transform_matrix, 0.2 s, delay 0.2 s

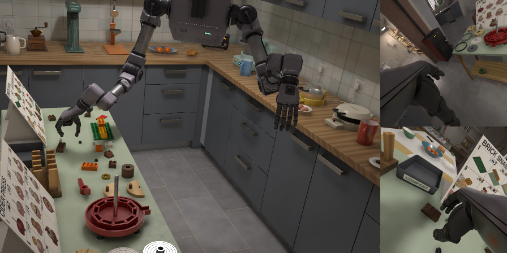R 487 -465 911, 0 -1 -100, 34 -94 1, 48, tips 15 16 125, 23 78 126, 5 79 125, -11 40 66, -27 38 59. L 594 424 1180, 0 0 -100, -100 0 0, 96, tips 15 12 123, 26 -105 124, 5 -106 125, -16 -106 122, -40 -102 103. Base. Camera 2029 310 1730, -91 -13 -40, -19 98 10
right matrix: 0.940 0.342 0.003 0.487 0.342 -0.940 -0.006 -0.465 0.001 0.006 -1.000 0.911; gripper: 0.048; thumb: 0.015 0.016 0.125; index: 0.023 0.078 0.126; middle: 0.005 0.079 0.125; ring: -0.011 0.040 0.066; little: -0.027 0.038 0.059
left matrix: 0.000 -1.000 0.004 0.594 -1.000 0.000 -0.002 0.424 0.002 -0.004 -1.000 1.180; gripper: 0.096; thumb: 0.015 0.012 0.123; index: 0.026 -0.105 0.124; middle: 0.005 -0.106 0.125; ring: -0.016 -0.106 0.122; little: -0.040 -0.102 0.103
base: 0.000 0.000 0.000

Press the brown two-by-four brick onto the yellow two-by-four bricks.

right matrix: 0.940 0.342 0.003 0.485 0.342 -0.940 -0.004 -0.465 0.002 0.005 -1.000 0.910; thumb: 0.015 0.015 0.125; ring: -0.012 0.040 0.066
left matrix: 0.000 -1.000 0.000 0.593 -1.000 0.000 0.000 0.425 0.000 0.000 -1.000 1.179
base: 0.007 -0.004 0.022
